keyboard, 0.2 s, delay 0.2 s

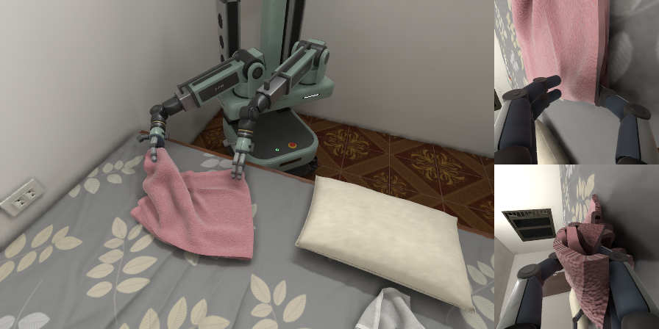R -341 676 653, 13 21 -97, -3 98 21, 8, tips 0 -16 146, 12 8 147, -12 11 147. L -26 734 637, -16 69 -71, 15 73 67, 45, tips 0 32 145, 12 -31 146, -12 -31 147. Camera 775, 1 73 69, 100 -1 0

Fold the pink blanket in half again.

R> x8 L> a3 f1 s5 i1
